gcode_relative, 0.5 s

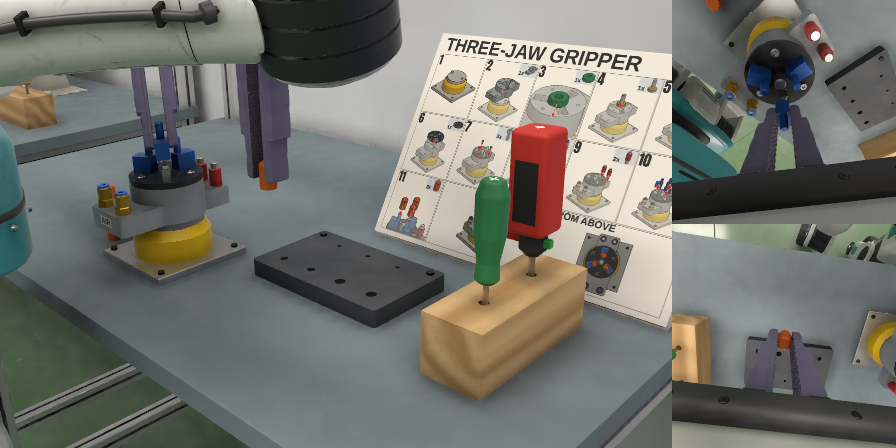R 357 -180 187, -1 -1 -100, -24 97 0, 17. L 320 58 171, -9 -37 -93, 96 -28 1, 17. Base. Camera 53 -853 414, 46 81 -37, 86 -50 -3

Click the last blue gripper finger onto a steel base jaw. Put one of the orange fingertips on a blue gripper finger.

T1 G91 G1 X0.0 Y0.0 Z0.0 A0.0 B0.0 C0.0 S0.4
T2 G91 G1 X-1.9 Y-0.5 Z-11.5 A0.0 B0.0 C0.0 S0.3
